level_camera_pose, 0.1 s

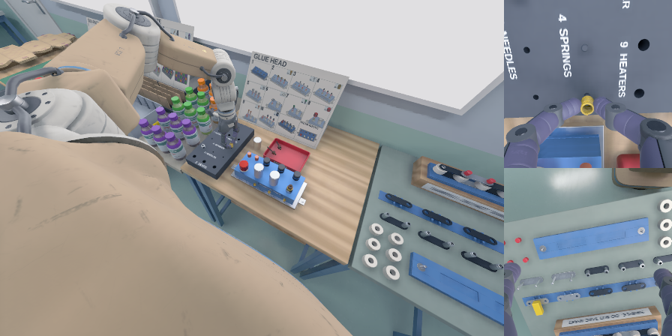R 613 303 -61, 0 100 0, -72 0 70, 126, tips 0 -74 146, 0 74 147. L -88 551 505, 0 100 0, 52 0 86, 10, tips 0 13 146, 0 -14 147. Base. Head 44 55. Camera 578, 0 82 57, 100 0 0
R653576235500600500428500570126t500500500i500500500 L478638376500600500552500586010t500500500i500500500 B500500500 E500500

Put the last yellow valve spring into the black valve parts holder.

L478638376500600500552500585000t500497499i500505499
